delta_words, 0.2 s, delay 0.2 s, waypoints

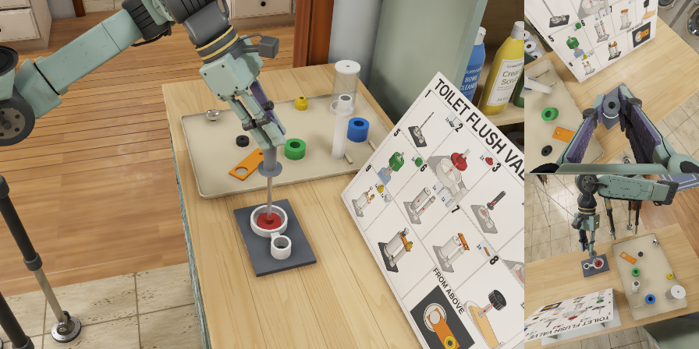R 19 478 641, 51 84 -19, -35 -1 -94, 21. Base. Camera 1565, 0 66 75, 100 -1 0

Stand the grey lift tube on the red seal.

R down 10 tipaway 1 close 8 B500500500
